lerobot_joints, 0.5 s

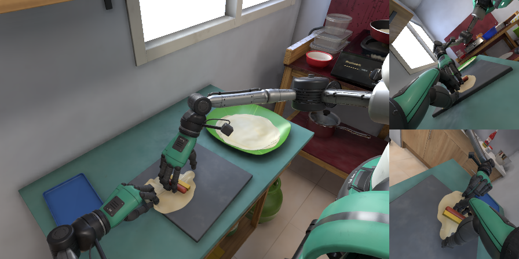R joints 76 16 -75 78 88 -67 -40, 490 85 33, 0 -5 -100, -9 99 -5, 84, tips 15 -2 125, 21 96 126, 4 98 125, -13 97 121, -27 95 107. L joints 47 56 -51 74 148 -75 -100, 490 207 35, 2 -66 -75, -3 75 -66, 0, tips 15 -43 123, 24 -56 125, 6 -56 124, -10 -42 58, -21 -41 52. Torso joints 230. Base. Camera 150 411 611, 51 -57 -65, -74 -67 0
{"right_j1.pos": 75.6, "right_j2.pos": 16.0, "right_j3.pos": -74.6, "right_j4.pos": 78.5, "right_j5.pos": 88.2, "right_j6.pos": -66.8, "right_j7.pos": -40.1, "right_grip.pos": 87, "right_thumb_x.pos": 14.8, "right_thumb_y.pos": -2.0, "right_thumb_z.pos": 125.4, "right_index_x.pos": 21.1, "right_index_y.pos": 95.5, "right_index_z.pos": 125.6, "right_middle_x.pos": 4.3, "right_middle_y.pos": 98.2, "right_middle_z.pos": 125.2, "right_ring_x.pos": -12.8, "right_ring_y.pos": 96.7, "right_ring_z.pos": 121.4, "right_little_x.pos": -27.0, "right_little_y.pos": 94.7, "right_little_z.pos": 107.0, "left_j1.pos": 47.2, "left_j2.pos": 55.7, "left_j3.pos": -51.0, "left_j4.pos": 73.7, "left_j5.pos": 147.7, "left_j6.pos": -74.8, "left_j7.pos": -100.3, "left_grip.pos": 0, "left_thumb_x.pos": 14.8, "left_thumb_y.pos": -42.7, "left_thumb_z.pos": 122.6, "left_index_x.pos": 23.6, "left_index_y.pos": -56.1, "left_index_z.pos": 124.7, "left_middle_x.pos": 6.0, "left_middle_y.pos": -55.5, "left_middle_z.pos": 124.2, "left_ring_x.pos": -9.8, "left_ring_y.pos": -42.2, "left_ring_z.pos": 57.6, "left_little_x.pos": -21.2, "left_little_y.pos": -41.5, "left_little_z.pos": 52.1, "t1.pos": 229.7, "forward.pos": 0.0, "left.pos": 0.0, "turn_left.pos": 0.0}

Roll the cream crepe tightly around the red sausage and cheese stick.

{"right_j1.pos": 75.8, "right_j2.pos": 13.8, "right_j3.pos": -75.2, "right_j4.pos": 77.4, "right_j5.pos": 87.3, "right_j6.pos": -66.6, "right_j7.pos": -39.0, "right_grip.pos": 64, "right_thumb_x.pos": 14.8, "right_thumb_y.pos": 9.6, "right_thumb_z.pos": 124.6, "right_index_x.pos": 21.1, "right_index_y.pos": 84.0, "right_index_z.pos": 125.6, "right_middle_x.pos": 4.3, "right_middle_y.pos": 86.6, "right_middle_z.pos": 125.2, "right_ring_x.pos": -12.8, "right_ring_y.pos": 84.5, "right_ring_z.pos": 121.3, "right_little_x.pos": -27.8, "right_little_y.pos": 85.1, "right_little_z.pos": 109.4, "left_j1.pos": 42.6, "left_j2.pos": 51.7, "left_j3.pos": -44.7, "left_j4.pos": 69.1, "left_j5.pos": 149.5, "left_j6.pos": -79.7, "left_j7.pos": -102.8, "left_grip.pos": 0, "left_thumb_x.pos": 15.7, "left_thumb_y.pos": -44.1, "left_thumb_z.pos": 122.2, "left_index_x.pos": 22.7, "left_index_y.pos": -54.2, "left_index_z.pos": 124.0, "left_middle_x.pos": 6.0, "left_middle_y.pos": -55.5, "left_middle_z.pos": 124.2, "left_ring_x.pos": -9.9, "left_ring_y.pos": -42.5, "left_ring_z.pos": 58.2, "left_little_x.pos": -20.9, "left_little_y.pos": -41.5, "left_little_z.pos": 52.0, "t1.pos": 229.8, "forward.pos": 0.1, "left.pos": 0.0, "turn_left.pos": 0.0}
